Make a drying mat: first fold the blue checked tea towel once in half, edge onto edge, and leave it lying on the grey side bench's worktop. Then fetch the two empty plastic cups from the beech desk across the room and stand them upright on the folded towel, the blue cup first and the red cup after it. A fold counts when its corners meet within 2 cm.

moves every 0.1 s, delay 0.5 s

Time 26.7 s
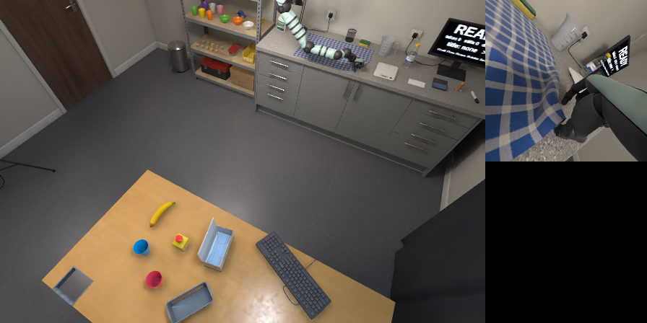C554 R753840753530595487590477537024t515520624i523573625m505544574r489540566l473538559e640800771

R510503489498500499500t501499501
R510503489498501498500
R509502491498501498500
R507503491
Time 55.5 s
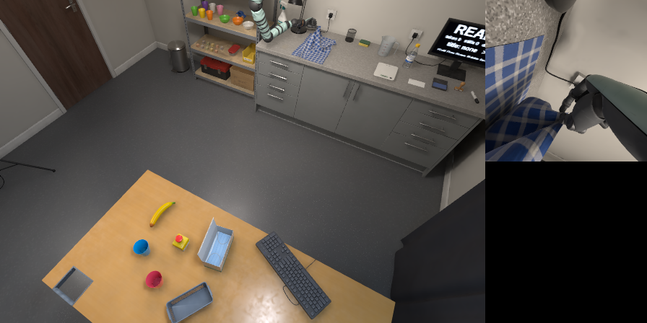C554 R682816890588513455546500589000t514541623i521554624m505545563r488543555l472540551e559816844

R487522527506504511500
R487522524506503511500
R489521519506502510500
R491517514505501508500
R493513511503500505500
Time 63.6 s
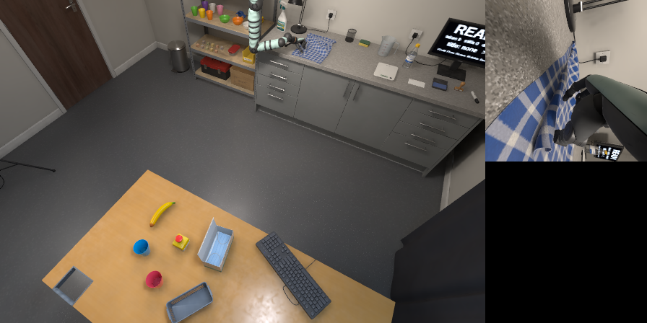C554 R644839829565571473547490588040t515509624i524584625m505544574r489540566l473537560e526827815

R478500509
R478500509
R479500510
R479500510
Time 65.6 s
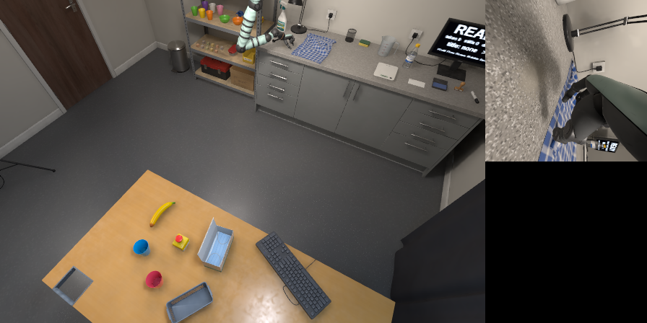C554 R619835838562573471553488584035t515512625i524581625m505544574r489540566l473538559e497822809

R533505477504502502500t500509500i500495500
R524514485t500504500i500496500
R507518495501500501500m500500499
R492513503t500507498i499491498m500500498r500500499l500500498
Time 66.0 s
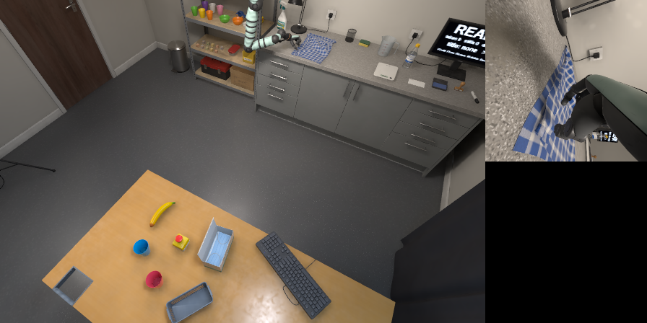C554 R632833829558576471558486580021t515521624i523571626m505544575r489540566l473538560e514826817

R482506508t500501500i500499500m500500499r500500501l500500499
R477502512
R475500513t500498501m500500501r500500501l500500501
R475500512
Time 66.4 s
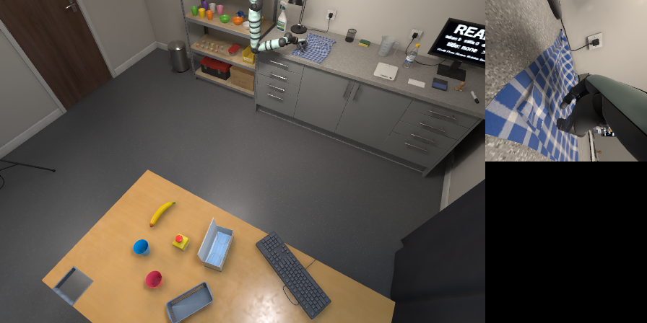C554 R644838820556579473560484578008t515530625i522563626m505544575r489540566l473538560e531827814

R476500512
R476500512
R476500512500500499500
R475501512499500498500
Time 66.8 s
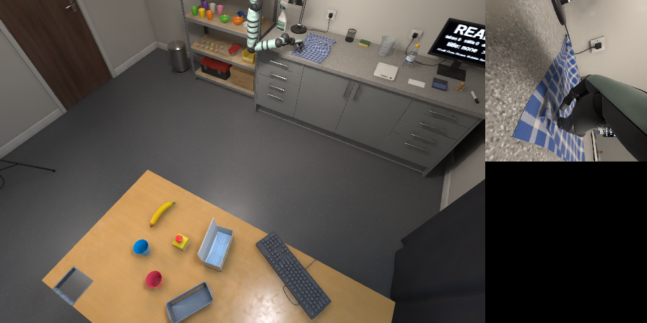C554 R636840824556579474560484578005t515532624i522560625m505544574r489540567l473538559e522827816

R475501512499500498500
R475501512499500498500
R478498511498500498500t500498500i500503500
R482494508497499498500
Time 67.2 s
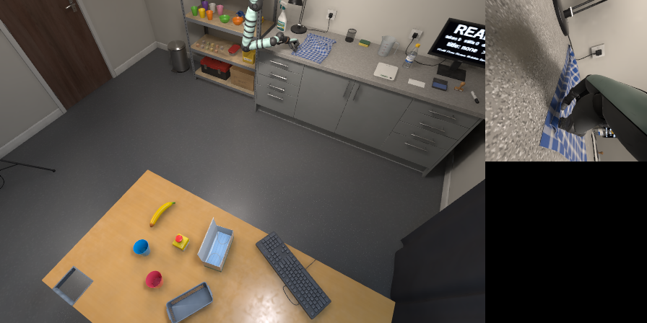C554 R625840829556579474560484578006t515531625i522561626m505544574r489540567l473538560e509825818

R486490507497499497500t500501500i500499500
R489487507497499497500t500498500i500502500
R492484505497499498500t500496500i500503500
R496488503497500499500
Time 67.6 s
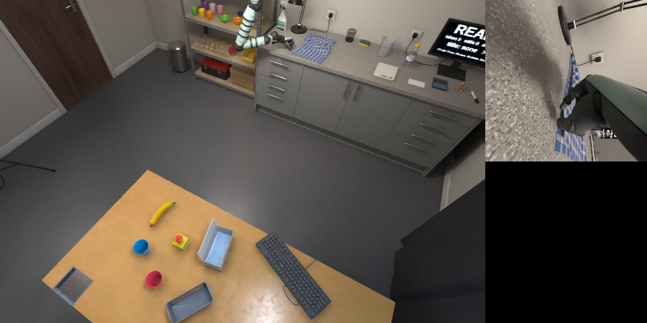C554 R614840835558577473559483579006t515531625i522561626m505544574r489540567l473538560e493821813

R499495501i500502500
Ri500501500
R500500500500500500500
hold
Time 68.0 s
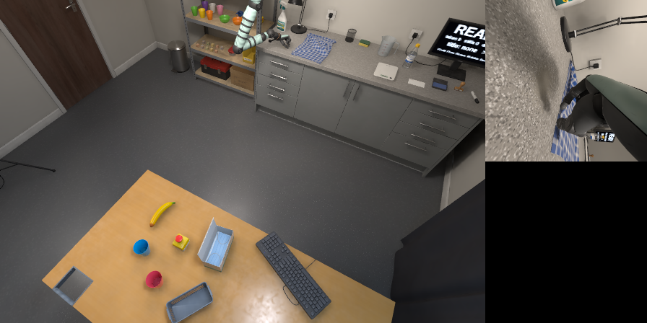C554 R608835838562573470557485581009t515530625i522563626m505544574r489540567l473538560e490818797

hold
hold
R500498499
R500491500e498491501
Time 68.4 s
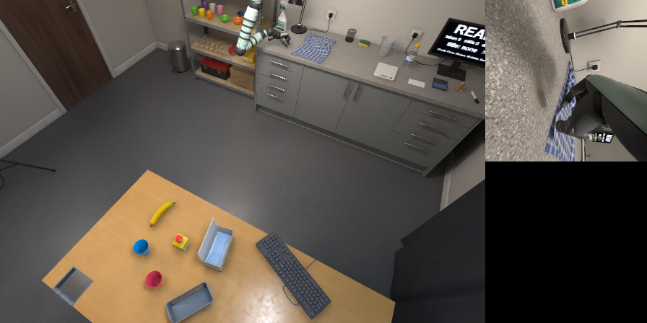C554 R608833838562572469557486581014t515526625i522566626m505544574r489540567l473538560e496818790

R500483500e499482500
R500477500e502479499
R500475500e504480499
R500477500e502480500
R500480500e500480500
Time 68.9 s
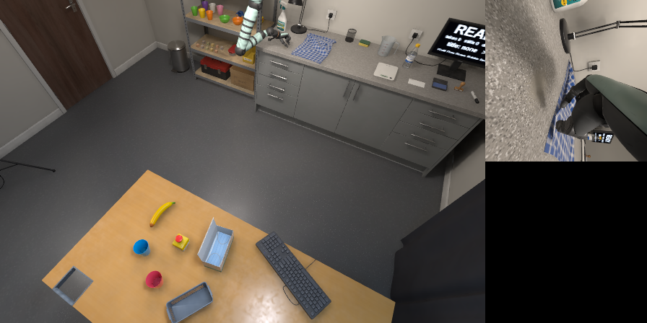C554 R608832838562572469557486581014t515526625i522566626m505544574r489540567l473538560e495818791

R500481500e500480500
R501480500e500480500
R500484500e497479500
R500492500e496484500
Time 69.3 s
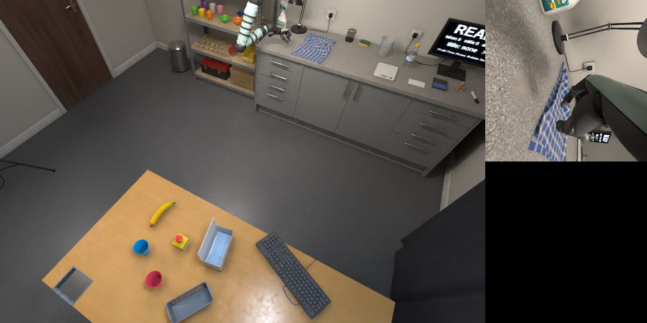C554 R608821838562572469557486581014t515526625i522566626m505544574r489540567l473538560e496810791

hold
hold
R500499500
hold
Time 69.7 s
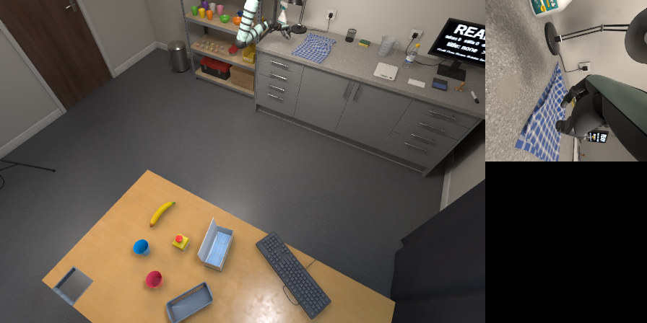C554 R608813838562572469557486581014t515526625i522566626m505544574r489540567l473538560e496801791

hold
R501502500502501501500i500501500
R503505500504503503500i500500499
R506510500506506506500t500498500i500502500
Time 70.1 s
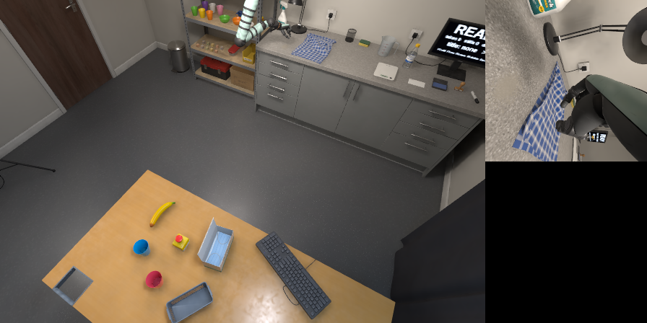C554 R608812838562572469557486581014t515526625i522566626m505544574r489540567l473538560e495797791

R509513499509509508500t500499500i500501500
R510515498510510510500t500497500i500503501
R510515496510511510500t500499500i500501500
R511515494510512510500t500497500i500503500
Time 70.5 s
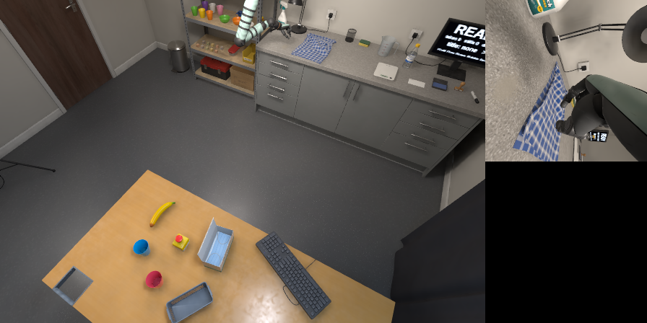C554 R608812838561573470558485580014t515526625i522567626m505544574r489540567l473538560e495797792

R510514493510512510500t500501500i500499500
R510513491509512510500t500497500i500503500
R510513488509513509500t501500500i500499500
R510512487508513509500t500496500i500504500
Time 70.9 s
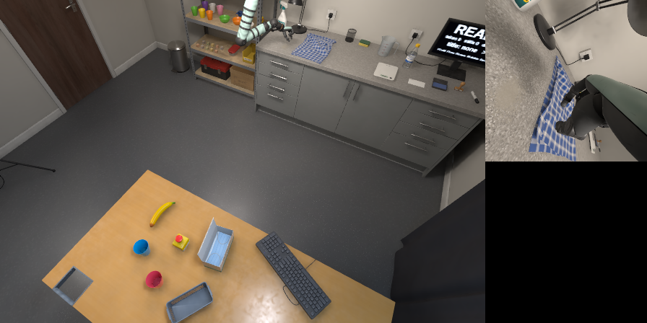C554 R611819838547584473570483569017t515524625i522569626m505544574r489540567l473538560e497800798

R509512486508513509500
R509511484507514509500
R507510483506514508500
R506512487505510506500
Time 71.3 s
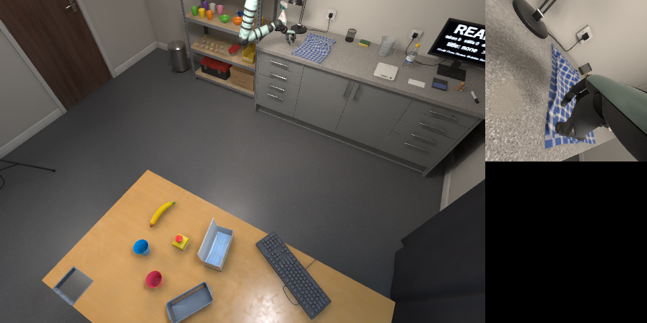C554 R615825835529593479584486552019t515523625i523570626m505544574r489540567l473538560e503802806

R503518491503506504500
R501518496
R500516499
R500511500500500500500
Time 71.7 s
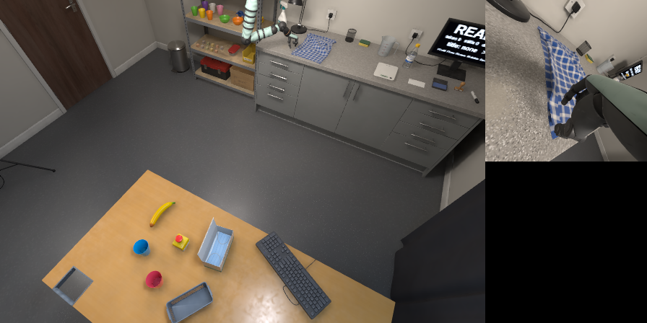C554 R619831828512598486594493532024t515520625i523573626m505544574r489540567l473538560e509804812

hold
hold
hold
R500500500
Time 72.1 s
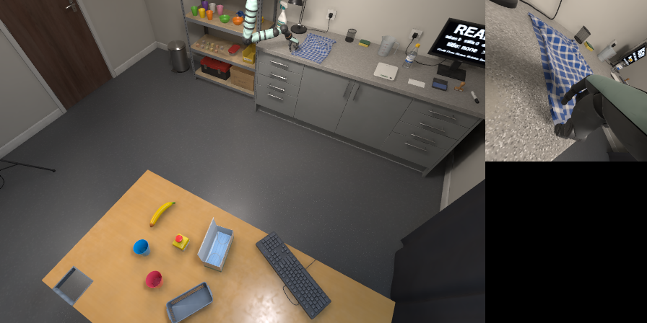C554 R620838825506599489597497524024t515520625i523574626m505544574r489540567l473538560e511805813

R500501500
R500502500
R500502500
R500502500
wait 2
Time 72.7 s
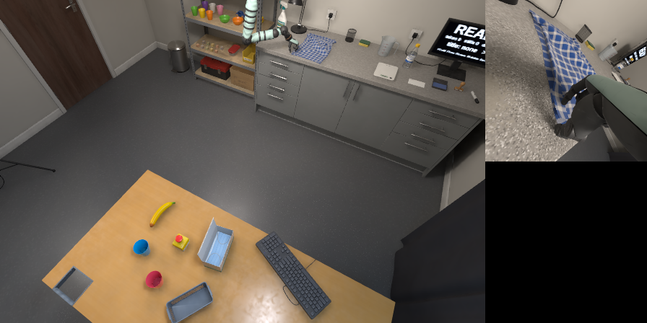C554 R620840825506599489597497524024t515520625i523574626m505544574r489540567l473538560e511804813

hold
R500501500500500501500
R501501500499500503500t500504500i500498500
R502500501499501502500
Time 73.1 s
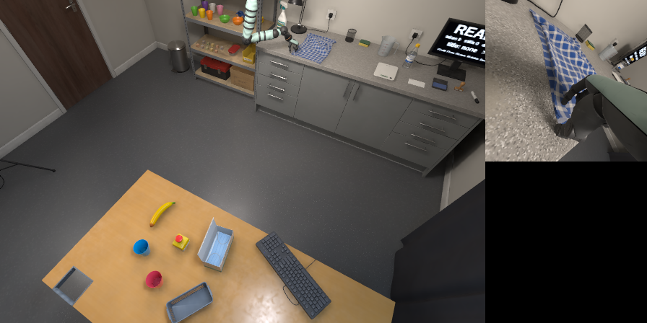C554 R620841825506599489597497524024t515520625i523573626m505544574r489540567l473538560e510804813

R503501501499502501500t501509499i500493499m500500498r500500498l500500499
R503501501500502501500t500503500i500498500m500499500r500500499l500500499
R504501502500502501500t500504500i500496500m500500501l500500501
R504500501499503500500t500503500i500497500m500500501r500500501l500500501
R504500502499503500500t500504500i500496501
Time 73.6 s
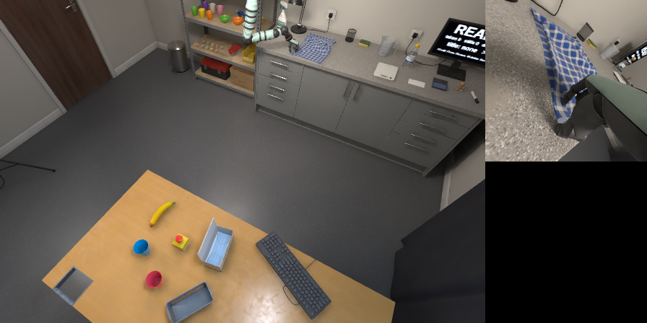C554 R620841826504599488597499524021t515521625i523572626m505544574r489540567l473538560e512805813

R504501502500504500500t500504500
R503501502500505499500t500504500i500496500
R503501502t500504500i500495500
R503501501t500505500i500495500
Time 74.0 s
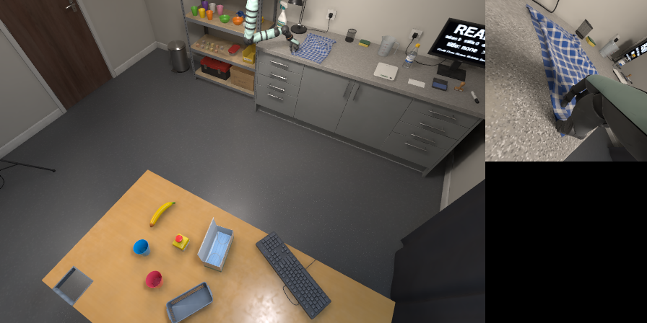C554 R621841826502599488598500521013t515527624i522567625m505543574r489540565l473537560e514805813

R503501500t500505500i500496500
R502501500t500505500i500495500
Rt500506500i499495500
Rt500506500i499495500
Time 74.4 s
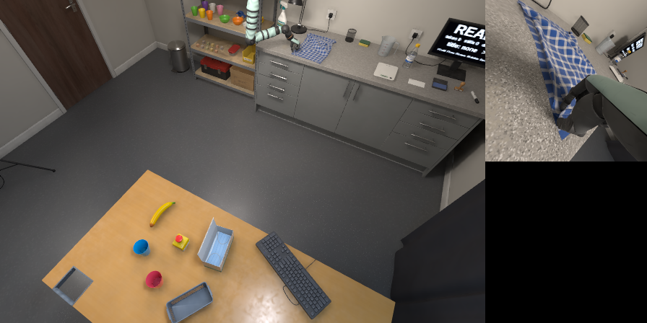C554 R623841827503599488599499515006t515532624i522561625m505543574r489540566l473538560e518805812

Rt501507499i500494499
Rt501509499i499493498
Rt501507499i499496499
Rt502513496i499488496m500500499r500500499l500500499
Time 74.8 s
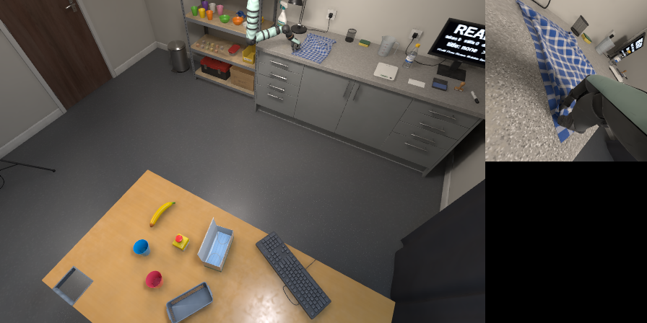C554 R624841827503599487599499515000t515536625i521556626m505543574r489540566l473538560e519806812

Rt503521492i498480492m500500497r500500497l500500497
Rt504526490i498475489
Rm500500497r500500497l500500497
Rm500500497r500500497l500500498
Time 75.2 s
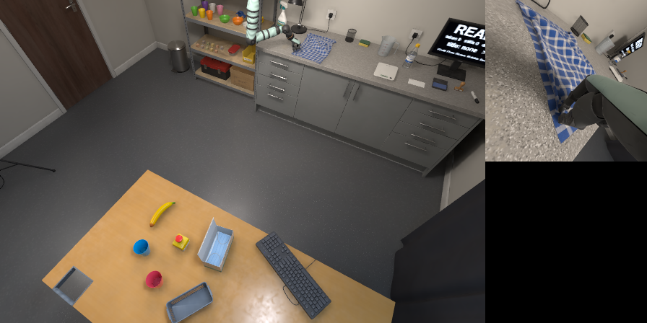C554 R624841827503599487599499514000t513538626i521554626m505543574r489540566l473538560e520806812

Rt507525490i498477489m500500497l500500498
Rm500500497r500500497l500500498
Rm500500497l500500498
Rm500500497r500501497l500501498
